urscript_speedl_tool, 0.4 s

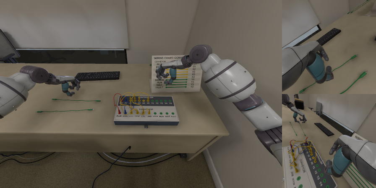R 137 413 522, -26 95 -16, -62 -4 78, 12, tips 24 35 133, 26 82 135, 8 54 93. L -474 523 541, 10 99 -5, -17 -3 -99, 12, tips 24 -35 133, 26 -81 135, 9 -54 93. Base. Head 0 45. Camera 628, 0 71 71, 100 0 0

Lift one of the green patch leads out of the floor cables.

speedl(in_tool([-0.071, -0.175, -0.061, 0.03, -0.11, 0.16]), a=5) # right
rq_move(228) # right
set_thumb([0.000, 0.000, 0.000]) # right
set_index([0.000, 0.000, 0.000]) # right
set_middle([0.000, 0.000, 0.000]) # right
speedl(in_tool([-0.209, 0.006, 0.053, 0.06, -0.15, -0.26]), a=5) # left
rq_move(229) # left
set_thumb([0.000, 0.000, 0.000]) # left
set_index([0.000, 0.000, 0.000]) # left
set_middle([0.000, 0.000, 0.000]) # left
set_base([0.000, 0.000, 0.000])
set_head([0.00, 0.00])
